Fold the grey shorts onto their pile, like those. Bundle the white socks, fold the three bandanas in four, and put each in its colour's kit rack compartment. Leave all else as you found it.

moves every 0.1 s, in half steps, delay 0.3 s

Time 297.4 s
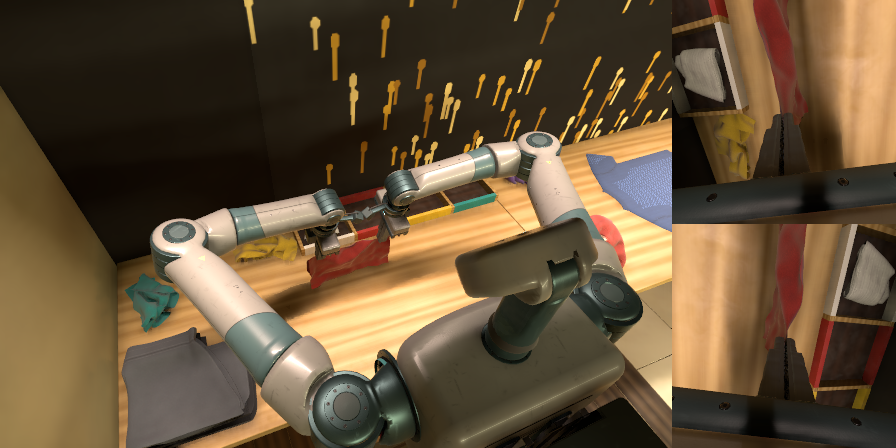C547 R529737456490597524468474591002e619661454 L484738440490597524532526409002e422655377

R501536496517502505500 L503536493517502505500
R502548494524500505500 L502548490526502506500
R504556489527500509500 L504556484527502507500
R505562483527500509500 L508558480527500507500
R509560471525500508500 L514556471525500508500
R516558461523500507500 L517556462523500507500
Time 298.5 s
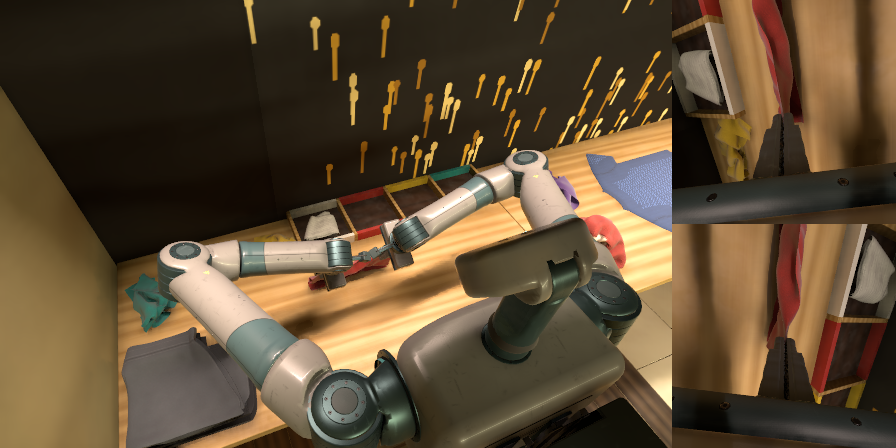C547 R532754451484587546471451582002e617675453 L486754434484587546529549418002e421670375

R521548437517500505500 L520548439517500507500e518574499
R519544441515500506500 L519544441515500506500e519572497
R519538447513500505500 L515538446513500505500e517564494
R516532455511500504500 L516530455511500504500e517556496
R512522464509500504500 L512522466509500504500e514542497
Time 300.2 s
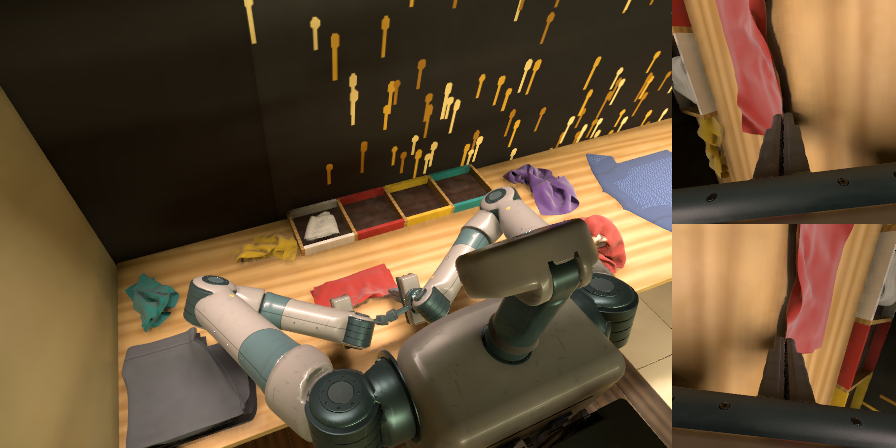C547 R538771430478574563476433570002e609699447 L493771414478574563524567430007e428696375

R504478491 L504478491
R508474480 L508472480
R512470475 L509468473
R512470481497504501500 L506468479497498497500
R510472491491508501500 L500468489493494495500
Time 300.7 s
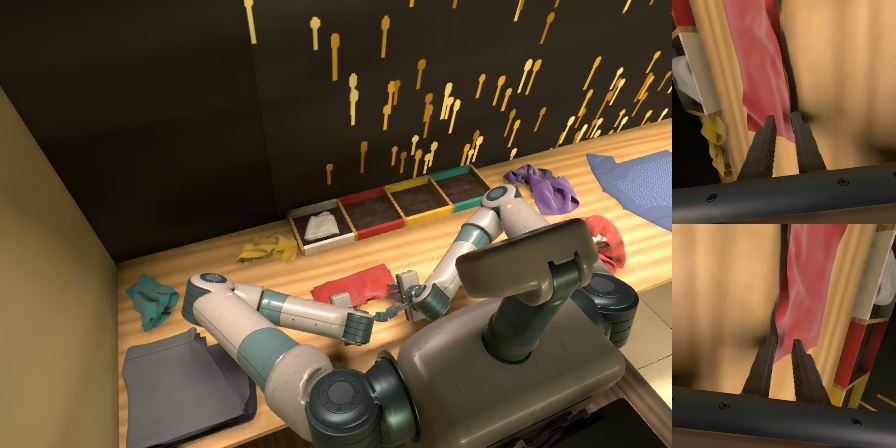C547 R538768431478574563476433570022e609698448 L493768414478574563524567430022e427694375

R509472504482514501500 L494466498487492490500e484458498
R510466508474520505505 L491460501481488488500
R513460512467526506500 L488452502476486484500
R514456512465528507500 L489446500473484481500
R514458512463530507500 L485446500471484480500
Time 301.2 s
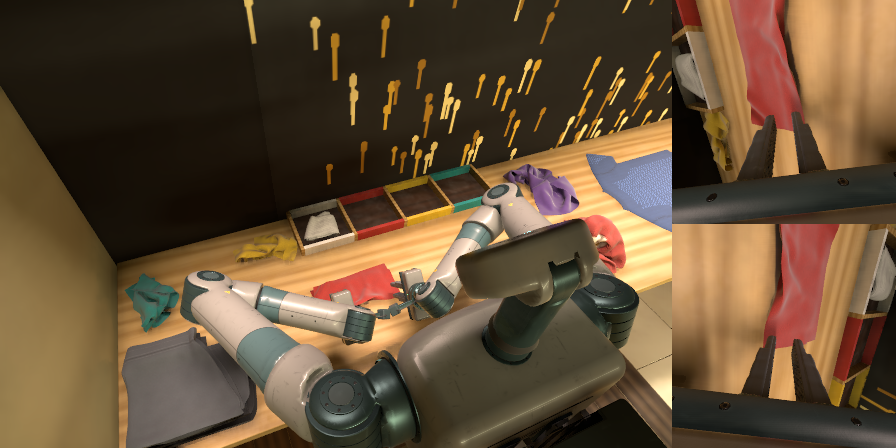C547 R540763428479577561478436574022e610696448 L494762411478577560527564428022e426691375

R513462512460530508500e558456506 L480450501470482479508
R509468510462532509500 L480458503470482479500
R507472509465534507505 L481464505472480478500
R505478509472538506500 L481470505479476477500
R503482508476544506500 L480476503484470474500
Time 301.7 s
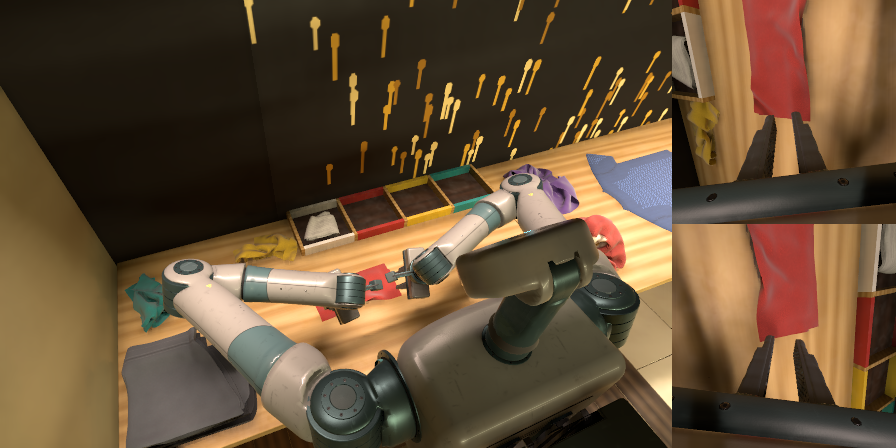C547 R542755431486588544496455589027e620689450 L491753412483588544542547422030e420679372

R503486510481546505500 L476478501487468473500
R503488510483548504500 L474480500488466471500
R502488512484548502500 L472480500490466472500
R500488511486550503500 L471482501490464472500
R500490511486550503500 L468484500489464474500e469492449
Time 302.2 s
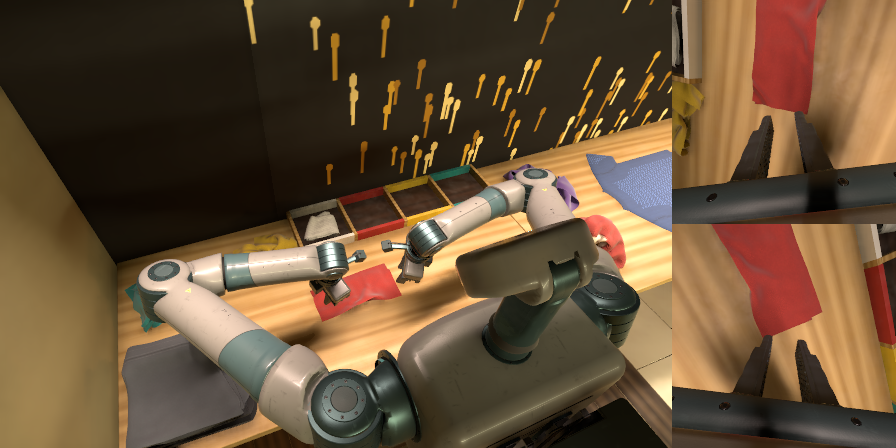C547 R543751433492596528525475593032e625686450 L486747413493596526563525426030e412672363

R501490509486548503500 L465486501489466474500
R501490509484548502500 L464484503489466474500
R503492510484548502500 L462486502490466472500
R500492511484548502500 L460488503490466472500
R500492511486548503500e503504499 L458490503490466472500
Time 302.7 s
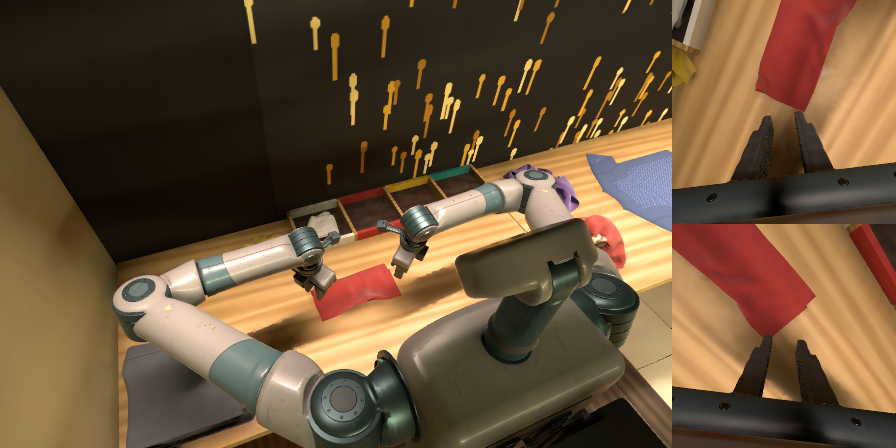C547 R543749436497598521553484583032e624687450 L480745413504598519580508441030e406671355

R500492511486548503500e504500500 L458492503489466474500
R500494511486548503500 L456492502489466474500
R498494510486546503500 L458494503488468476500
R498496510488542504508 L459494501490470477500
R497496507490534503500 L467496502492474482500
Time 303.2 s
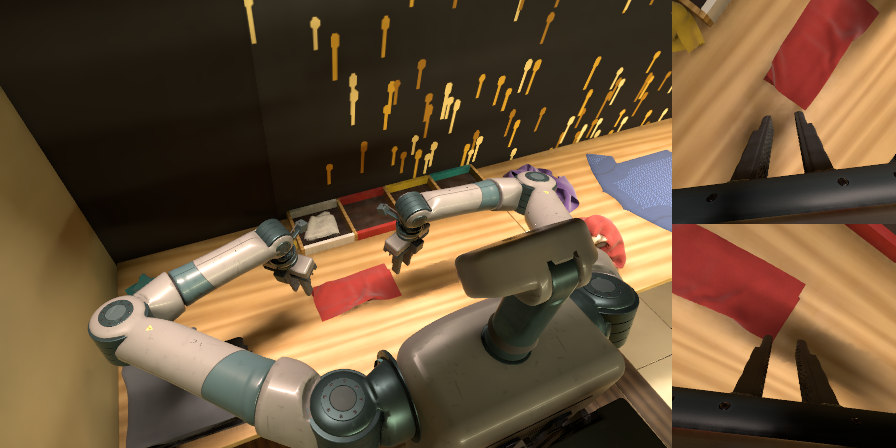C547 R543748438501599510577493563032e625688450 L472742414519597514591488461030e401672343

R498498506492526503500 L473498498493480484500
R499498502495516502500 L486498499
R502500501
hold
R503498499500502500500
